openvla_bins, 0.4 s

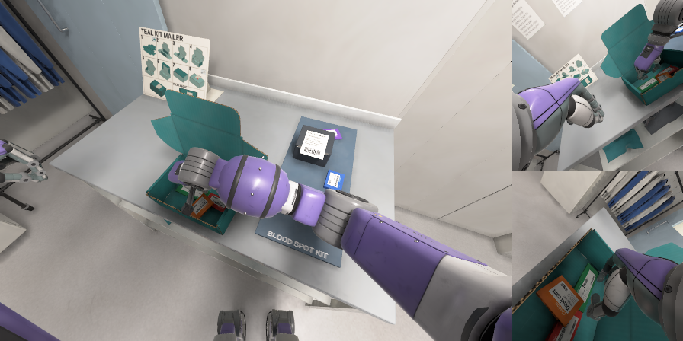R -191 48 569, 11 37 92, -91 -33 24, 17, tips 16 20 106, 18 61 108, 6 43 74, -10 40 66. L -467 14 393, 8 44 89, -44 82 -37, 0, tips 14 -46 123, 21 -51 124, 5 -47 123, -10 -43 56. Base. Head 0 54. Camera 1362, 0 -58 -81

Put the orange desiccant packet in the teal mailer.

129 142 150 128 128 128 15 129 132 128 128 123 128 128 128 128 128 128 128 128 128 128 128 128 128 0 128 128 128 128 128 128 128 128 128 128 128 128 128 128 128 128 128
